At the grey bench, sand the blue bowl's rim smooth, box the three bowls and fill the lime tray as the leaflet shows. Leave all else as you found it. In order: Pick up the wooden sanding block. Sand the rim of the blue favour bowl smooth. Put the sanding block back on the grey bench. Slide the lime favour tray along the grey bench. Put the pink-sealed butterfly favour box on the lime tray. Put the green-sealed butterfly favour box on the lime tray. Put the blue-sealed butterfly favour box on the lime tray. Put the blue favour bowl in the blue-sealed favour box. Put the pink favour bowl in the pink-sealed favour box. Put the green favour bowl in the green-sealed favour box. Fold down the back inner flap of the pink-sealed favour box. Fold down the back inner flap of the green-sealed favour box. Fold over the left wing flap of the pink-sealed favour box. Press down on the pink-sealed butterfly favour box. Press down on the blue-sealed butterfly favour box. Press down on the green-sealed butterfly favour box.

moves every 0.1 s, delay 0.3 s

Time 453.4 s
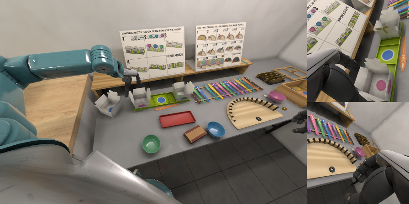C549 R654597299514599510562484577037t515521624i522573625m504573625e629548203 L476589353500600500453500412096t515512623i521394624m504394625e394541310 E528548

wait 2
L488502502500508499500t500497501i500503501m500503500
L476505504501516498500t500492501i500508501m500509500
L469506505501519498500t500488501i500511501m500512500
L470507505501519498500t500489500i500512500m500512500
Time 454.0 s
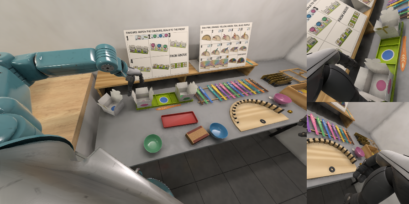C549 R655597297514599510563484576037t515521624i522573625m504573625e628548200 L478589353500600500452500413096t515512623i521394624m504394625e395541312 E529549

L471506505500519498500t500489500i500511500m500512500
L471506505500519498500t500488500i500511500m500512500
L470506506501519498500t500486500i500511500m500512500
L470507506501519498500t500488500i500511500m500511500
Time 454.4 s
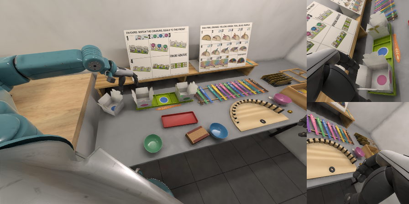C549 R655597297514599510563483576037t515521624i522573625m504573625e628548200 L467591355502600501431502427079t515500624i521407626m504406625e386539302 E529549

L471506506501519498500t500495500i500503500m500502500
L471506505501519498500t500501500i500501500m500501500
L471506505501519498500t500498500i500503500m500503500
L471506505501519498500t500492499i500508499m500505499
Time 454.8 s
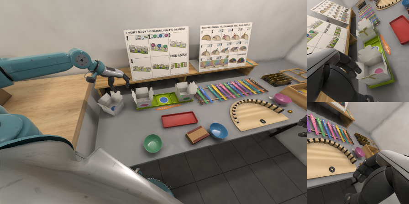C549 R655597297514599510563484576037t515521624i522573625m504573625e628548200 L455594358506600500414505449049t515485624i521421626m504421625e382538295 E529549

L471506506501520498500t500499500i500502500m500502500
L471506506501520498500t500495500i500503500m500502500
L471506505501519498500t500502500i500498500m500500501
L471506505501519498500
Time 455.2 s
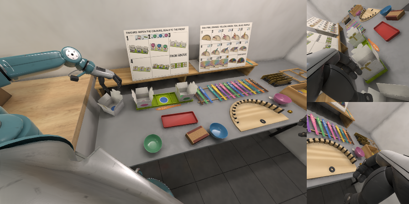C549 R655597297514599510563484576037t515521624i522573625m504573625e628548200 L443596360509600500404509474042t515482624i521425625m504424625e382538295 E529549

L471507505501519498500m500499500
L471507506501519499500
L471507506501519499500
L473506506501518499500
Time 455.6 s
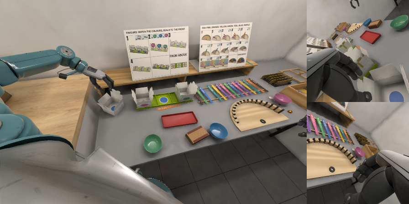C549 R655597297514599510563484576037t515521624i522573625m504573625e628548200 L430599362513599498401513502040t515481624i521426625m504425626e385540300 E529549

L483504503500511499500
L494502501
L499501500500501501500
hold
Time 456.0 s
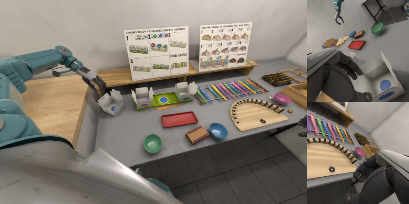C549 R655597297514599510563484576037t515521624i522573625m504573625e628548200 L418601364515599496405516528042t515482624i521425625m504425625e392544309 E529549

hold
L504517500500500501500t500495500i500504500m500505500
L508534499
L510542498i500504500m500505500e508510506
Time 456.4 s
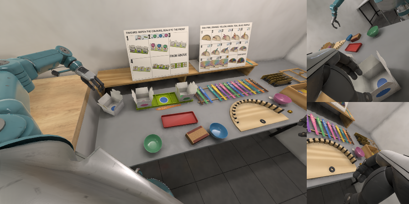C549 R655597297514599510563484576037t515521624i522573625m504573625e628548201 L417602365515599495407516532042t515482624i521425625m504425625e394544311 E529549

L509541498t500496500i500504500m500504500
L509538498i500504500m500503500
L508535497500501501500t500498500i500501500m500501500
L506528497t500490498i500506499m500504499
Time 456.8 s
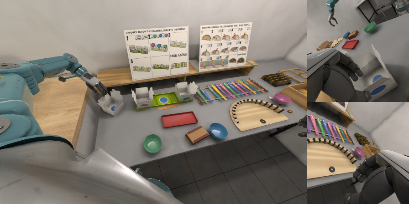C549 R655597297514599510563484576037t515521624i522573625m504573625e628548200 L420613364515599495407516532033t515477624i521429625m504429625e396547312 E529549

L503520498t500499500i500501500m500501500
L501511499t500493498i500505499m500503499
Lt500504501i500498500m500499500
Li500498501
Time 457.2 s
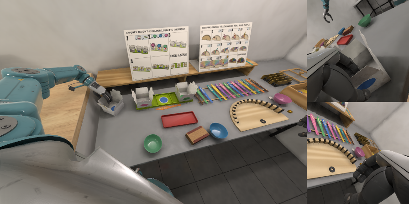C549 R655597297514599510563484576037t515521624i522573625m504573625e628548200 L423628363514599495407515533025t516473624i521433625m504433625e401553315 E529549

Li500497501
hold
Lt500495500i500505500m500504500
hold
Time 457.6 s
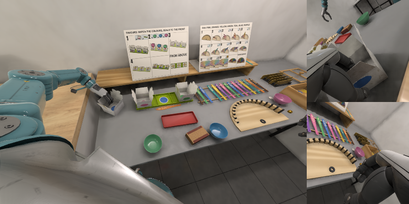C549 R655597297514599510563484576037t515521624i522573625m504573625e628548200 L423631363514599495407515533023t515472624i521434625m504433625e402555315 E529549

Li500506500m500504500
Lt500496500i500506500m500504500
Lt500497500i500506500m500504500
Lt499496500i500506500m500504500
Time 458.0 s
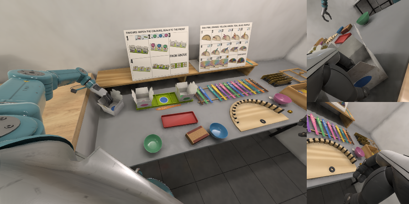C549 R655597297514599510563484576037t515521624i522573625m504573625e628548200 L423631363514599495407515533017t516469624i521437626m504437625e401555315 E529549

Lt499496500i500506499m500504500
Lt500496500i500506499m500504500
Lt500496500m500504500
Lt500496500i500503500m500504500
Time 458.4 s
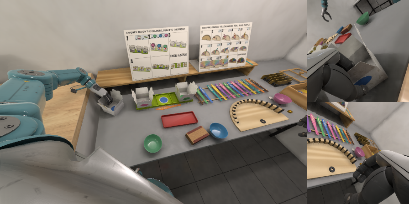C549 R655597297514599510563484576037t515521624i522573625m504573625e628548200 L423630363514599495407515533008t515465624i521444626m504441625e401555315 E529549

Lt500499500i500499500m500504500
Lt500499500i500501500m500499500
Lt501493497i499504498m500501499
Lt501487495i499508497m500503498
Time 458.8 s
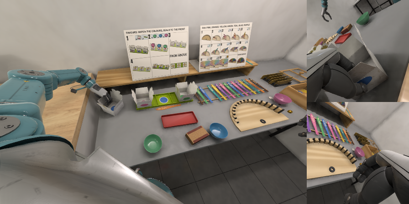C549 R655597297514599510563484576037t515521624i522573625m504573625e628548200 L423630363514599495407515533000t515462625i521448625m504446625e401555315 E529549

Lt502485494i499510496m500504498
Lm500504498
L500498500
L500493500
L500482500500499500500
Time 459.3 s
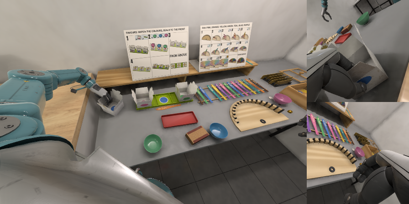C549 R655597297514599510563484576037t515521624i522573625m504573625e628548200 L423630363514599495407515533000t515460624i521449625m504446625e401555315 E529549

L500470500500497500500
L500459500501492499500
L500450500501486499500
L500445499501483500500
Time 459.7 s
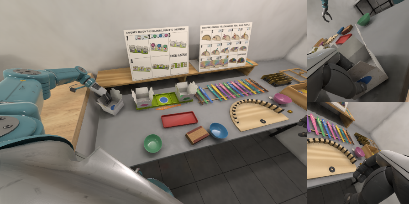C549 R655597297514599510563484576037t515521624i522573625m504573625e628548200 L423627363514599495406515532000t515460623i521449625m504446625e400553314 E529549

L501444499501481500500
L503446499501480499500
L506449499501480499500
L515457499501481499500
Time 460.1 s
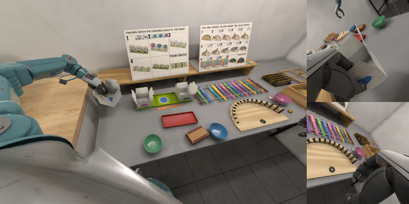C549 R655597297514599510563484576037t515521624i522573625m504573625e628548200 L423610363514599498403514519000t515460623i521449625m504446625e388543304 E529549

L527469500502480499500
L539482501501480499500
L548492501501480499500
L554498500501480499500
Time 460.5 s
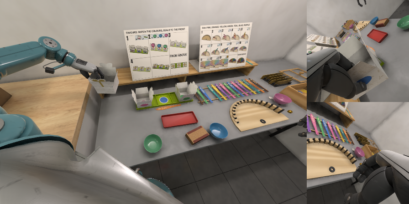C549 R655597297514599510563484576037t515521624i522573625m504573625e628548200 L425588363514599504401514491000t515460623i521449625m504446625e381537292 E529549

L557500500502481499500
L559501500502481499500t501488496
L559501500502481499500
L558501501501480499500
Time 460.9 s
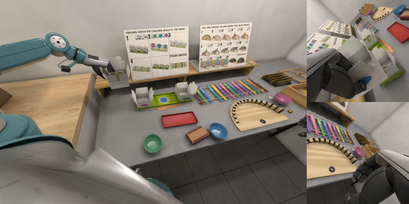C549 R655597297514599510563484576037t515521624i522573625m504573625e628548200 L445581363511599511410515460000t515460623i521449625m504446625e380535290 E529549

L558501501501480500500
L558500502502480500500e539516545
L558500502503480499500
L558500502503480499500
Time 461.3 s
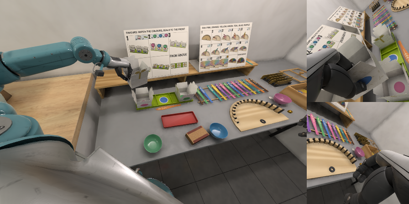C549 R655597297514599510563484576037t515521624i522573625m504573625e628548201 L469582363508598515424516437000t515460624i521449625m504446625e386539302 E529549

L557501502502479500500
L557502502501479500500
L556503501501480500500e575509526
L549510500502480500500e570508516
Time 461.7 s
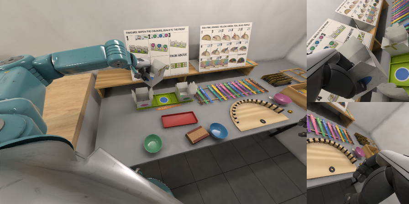C549 R655597297514599510563484576037t515521624i522573625m504573625e628548200 L491581364504598520442518421000t515460624i521449625m504446625e406546320 E529549

L539520500502480500500
L526533500502480500500
L513546500502480500500
L505553501502480500500
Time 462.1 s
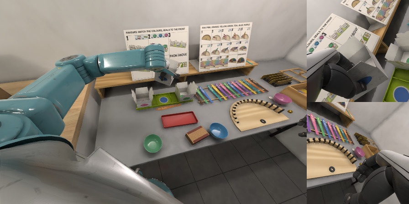C549 R655597297514599510563484576037t515521624i522573625m504573625e628548200 L514582365499598522467520408000t515460624i521449625m504446625e437551332 E529549

L501556500502481500500e525527490
L500553500502482500500e524524489
L500546500501484500500e522522488
L500536500501488500500e518518489
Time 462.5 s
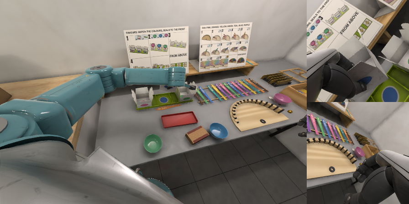C549 R655597297514599510563484576037t515521624i522573625m504573625e628548200 L523600365491597523499523403000t515460624i521449625m504446625e454561330 E529549

L500526500501492500500
L500516500501495500500
hold
hold
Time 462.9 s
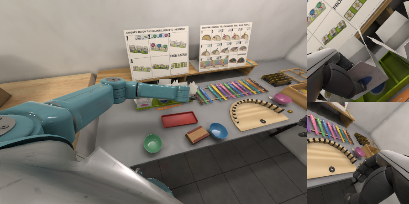C549 R655597297514599510563484576037t515521624i522573625m504573625e628548200 L523618365486597522520524405000t515460624i521449625m504446625e463570325 E529549

hold
L498500499502500498500
L497501497503500497500
L498506498
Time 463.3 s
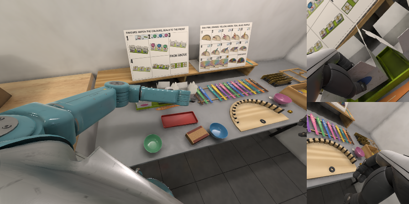C549 R655597297514599510563484576037t515521624i522573625m504573625e628548200 L523624365485596522526525407000t515460624i521449625m504446625e465572324 E529549

L500509499
L503508498
L505504497500499499500i499510495
L502504499497499495500
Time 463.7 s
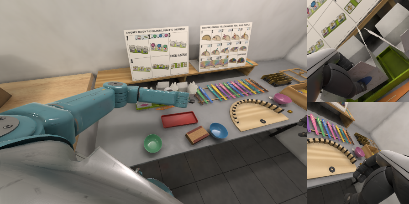C549 R655597297514599510563484576037t515521624i522573625m504573625e628548200 L522624364487596525526527407000t515460624i521449625m504446625e463573323 E529549

L497506502494500490500
L495506503495501492500
L496505502
L499502501499500499500
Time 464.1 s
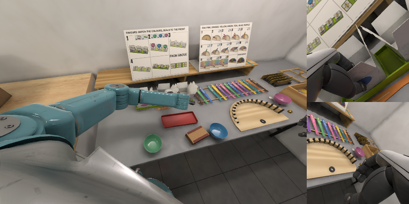C549 R655597297514599510563484576037t515521624i522573625m504573625e628548200 L524627364490597523528525407000t514460624i521449625m504446625e463575323 E529549

hold
hold
E498500
E481500
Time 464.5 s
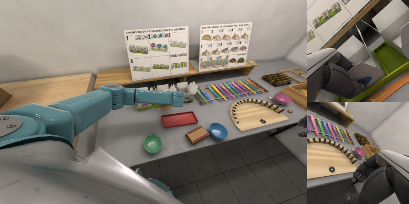C549 R655597297514599510563484576037t515521624i522573625m504573625e628548200 L522630364497598518529518406000t514460624i520449625m504446625e459575323 E529549

E452500
E421499
E400499
E399499
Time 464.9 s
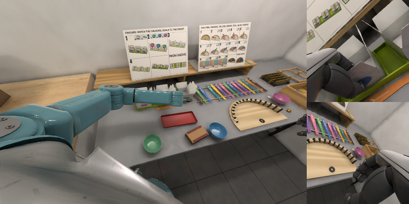C549 R654597300514599510562484577037t515521624i522573625m504573625e629548203 L520629365497598518531518407000t514460624i520449625m504446625e457575322 E528549

E419500
E451500
hold
hold
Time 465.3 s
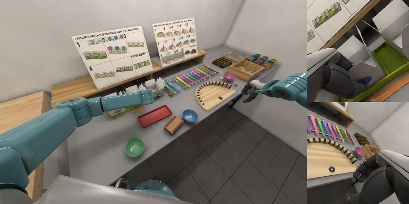C549 R618597351509599514529484594037t515521624i522573625m504573625e629548252 L469630362491598516563518425000t514460624i520449625m504446625e426575300 E506548

hold
hold
hold
hold
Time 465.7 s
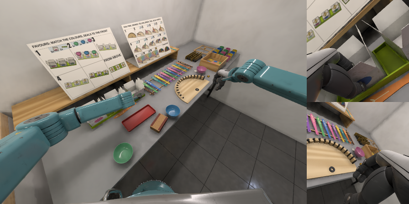C549 R595597369506599516513484598037t515521624i522573625m504573625e624548273 L447630355488598514575518436000t514460624i520449625m504446625e415575286 E497548

L500501500t502492498i500507498m500503499
Lt500498500i500502500m500501500
Lt500501500i500499500m500499500
Lt500501499m500498499
L500500500t500502499i500498499
L500499500t500503500i500498500m500497500
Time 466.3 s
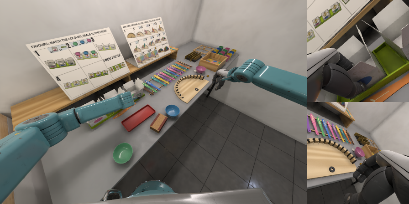C549 R595597369506599516513484598037t515521624i522573625m504573625e624548273 L447630355488598514575518436000t514460624i521448625m504446625e415575286 E496548

L500498500t500508501i500491500m500493501
L500496500t501512501i500486501m500488501
L502485498t501515500i500483500m500486500
L505473496m500490500e496487505
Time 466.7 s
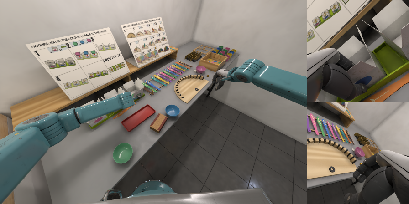C549 R595597369506599516513484598037t515521624i522573625m504573625e624548273 L447630355488598514575518436003t514463623i521446625m504444624e415575286 E496548

L508460494t500506500e496482508
L511454492
L521458490499504500500
L532468489498509500500m500499500
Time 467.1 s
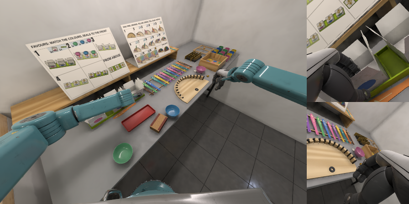C549 R595597369506599516513484598037t515521624i522573625m504573625e624548273 L447625354488598514575518436030t515476624i521431625m504431625e414573287 E496548

L541483490497514500500
L546495491496517500500e518496508
L548502492496519499500e519497507
L548503492496519499500e520499506
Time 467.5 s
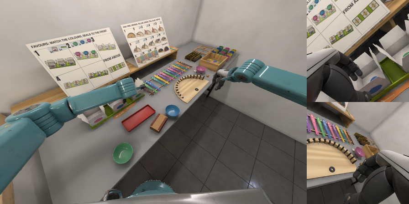C549 R595597369506599516513484598037t515521624i522573625m504573625e624548273 L456607350489598514571517432037t515479624i521427625m504427625e415567290 E496548

L548503491497519499500e522500505
L548502491497518499500e523500505
L548502492497518499500e524499505
L548502492496519499500e524499504
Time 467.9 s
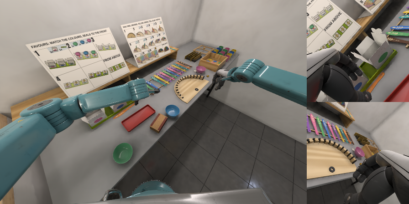C549 R595597369506599516513484598037t515521624i522573625m504573625e624548273 L476606346493599511551513415037t515479624i521427625m504427625e424566293 E496548

L549502492496519498500e525498503
L548502491497519498500
L548502491497518499500
L549502491497518499500e527491502
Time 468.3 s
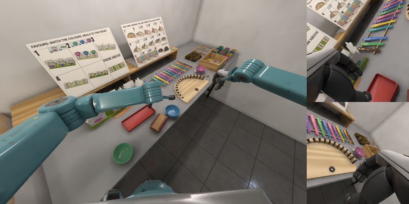C549 R595597369506599516513484598037t515521624i522573625m504573625e624548273 L496607342496600507526508404037t515479624i521427625m504427625e434566295 E496548

L549503492497519498500e527485503
L544502493497518498500e525489501
L528501495498511499500
hold
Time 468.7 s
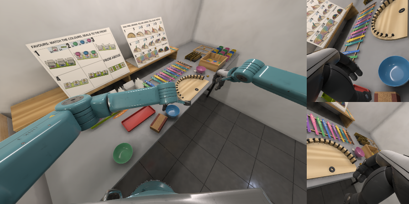C549 R595597369506599516513484598037t515521624i522573625m504573625e624548273 L515608339499600503503503400037t515479624i521427625m504427625e446564296 E496548

hold
hold
hold
L500517500t500497500i500502500m500502500
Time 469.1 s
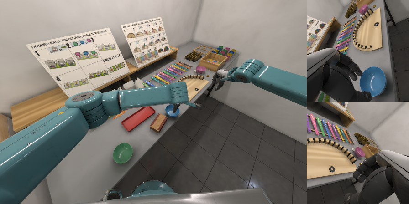C549 R595598369506599516513484598037t515521624i522573625m504573625e624548273 L530609336500600500483500401037t515479624i521427625m504427625e453561296 E496548

L500534500t500495500i500504500m500504500
L500541500t500495500m500504500
L500538500t500495500i500504500m500504500
L500530499t500496500i500504500m500504500
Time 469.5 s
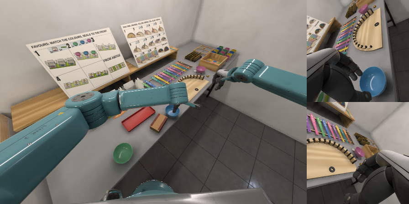C549 R595598369506599516513484598037t515521624i522573625m504573625e624548273 L530611336500600500483500401036t515479624i521428625m504427625e453562296 E496548

L500521499i500504500m500504500e502506497
L499511500t500495499m500502500e501501500
Lt500499500i500501500m500501500
Lt500494499i500503500m500502500
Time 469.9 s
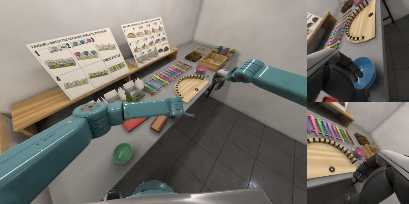C549 R595598369506599516513484598037t515521624i522573625m504573625e624548273 L530626336500600500483500401025t515473624i521433625m504432625e454570292 E496548

Lt501488497i500508498m501504499
Lt500502500i501500500m501500500
Lt500500501i500502500m500504500
L500500500i500501501
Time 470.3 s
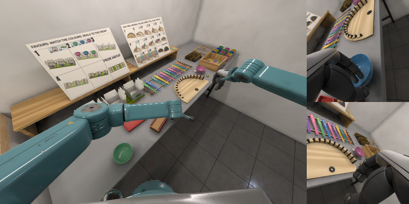C549 R595597369506599516513484598037t515521624i522573625m504573625e624548273 L529629336500600500483500401019t515469624i521436625m504435625e454570292 E496548

hold
Lt500496500i500503500m500504500
Lt500496500i500504500m500504500
Lt500496500i500504500m500504500
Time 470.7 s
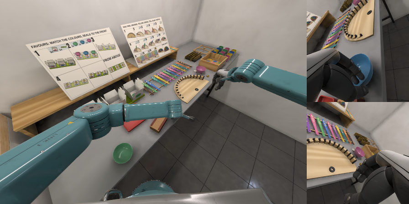C549 R595597369506599516513484598037t515521624i522573625m504573625e624548273 L529629336500600500483500401012t515466624i521439625m504439625e454570292 E496548

Lt500496500i500504500m500504500
Lt499496500i500504500m500504500
L500497500t499501500i500505500m500499500
L500493500t501491497i500505498m500502499
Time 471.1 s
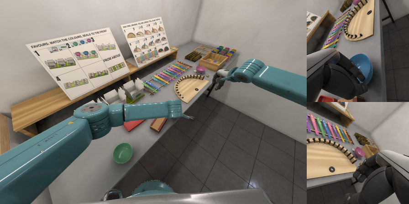C549 R595597369506599516513484598037t515521624i522573625m504573625e624548273 L529629336500600500483500401004t516462624i521444625m504443625e454570292 E496548

L500484500t502481492i499510495m500505497
L500472500t503474488i499513493m501509496
L494463501
L485458503500499501500t503478490i499515493m501510495
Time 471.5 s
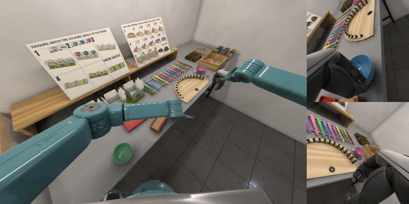C549 R595597369506599516513484598037t515521624i522573625m504573625e624548273 L529628336500600500483500401002t515462625i521447626m504444625e454570293 E496548

L475457505500498501500
L468458506499497500500e471478509
L463460507499496500500
L460462508500496500500
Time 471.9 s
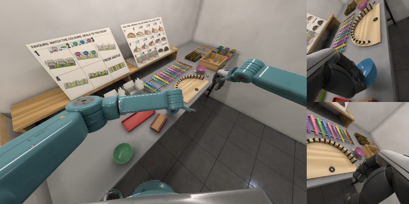C549 R595597369506599516513484598037t515521624i522573625m504573625e624548273 L526614337500600500484500401000t516458623i523447625m505445625e450564295 E496548

L455470509500496500500
L450479510499497500500
L447488511499497501500e457492494
L446495511500496501500e457494490
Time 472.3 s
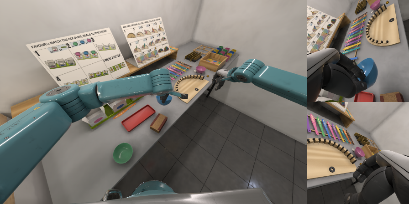C549 R595598369506599516513484598037t515521624i522573625m504573625e624548273 L512597340500600500489500401000t517458623i524448625m505445625e437556298 E496548

L445499511500496500500e458497487
L445500511500497500500
L444501511499496500500
L445500511499496500500
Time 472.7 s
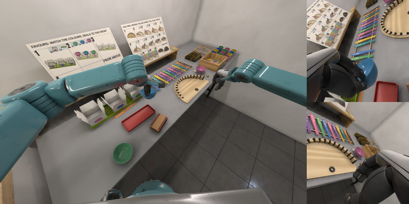C549 R595598369506599516513484598037t515521624i522573625m504573625e624548273 L490590344500600500494500400000t517458623i524448625m505445625e419553296 E496548

L445500510500496501500
L445501510500497501500
L447506510500497500500e471497478
L449514510500496500500e475500479
